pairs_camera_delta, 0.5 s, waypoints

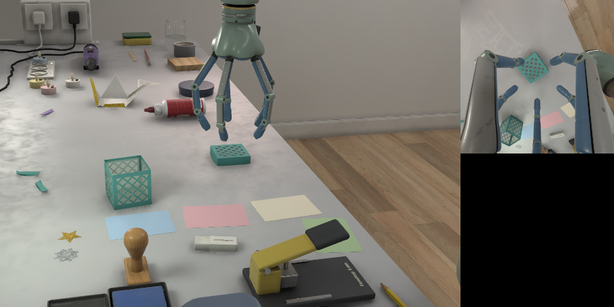R 9 -52 1121, -3 92 39, 25 38 -89, 92, tips 0 -53 191, 50 -16 191, 31 42 191, -31 42 191, -50 -16 191. Camera 1212, 3 -92 -39

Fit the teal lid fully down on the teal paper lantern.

position x=-7 y=+50 z=+31 rotation rx=+0.3 ry=+0.0 rz=+0.2 grip=-2 thumb thumb_x=+0 thumb_y=+1 thumb_z=+0 index index_x=-1 index_y=+0 index_z=+0 middle middle_x=+0 middle_y=-1 middle_z=+0 ring ring_x=+0 ring_y=-1 ring_z=+0 little little_x=+1 little_y=+0 little_z=+0
